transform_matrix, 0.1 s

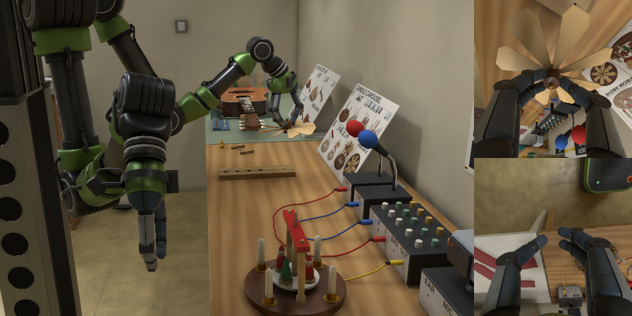R 263 -541 213, 0 0 -100, 0 100 0, 16, tips 0 -17 146, 12 16 146, -12 16 147. L 604 245 215, 8 -19 -98, 93 36 1, 17, tips 0 17 145, 12 -18 146, -12 -17 146. Base. Camera 353 -1191 576, 6 95 -31, 100 -7 -2
right matrix: -1.000 -0.004 -0.001 0.263 -0.004 1.000 0.001 -0.541 0.001 0.001 -1.000 0.213; gripper: 0.016; thumb: 0.000 -0.017 0.146; index: 0.012 0.016 0.146; middle: -0.012 0.016 0.147
left matrix: -0.346 0.935 0.078 0.604 0.916 0.355 -0.186 0.245 -0.202 0.007 -0.979 0.215; gripper: 0.017; thumb: 0.000 0.017 0.145; index: 0.012 -0.018 0.146; middle: -0.012 -0.017 0.146
base: 0.000 0.000 0.000

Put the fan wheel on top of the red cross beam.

right matrix: -1.000 -0.003 0.000 0.263 -0.003 1.000 0.001 -0.541 0.000 0.001 -1.000 0.213; thumb: 0.000 -0.018 0.146; index: 0.012 0.017 0.147; middle: -0.012 0.016 0.146
left matrix: -0.249 0.967 0.057 0.594 0.947 0.255 -0.193 0.172 -0.201 0.006 -0.980 0.217; gripper: 0.003; thumb: 0.000 0.010 0.142; index: 0.012 -0.012 0.144; middle: -0.012 -0.011 0.145
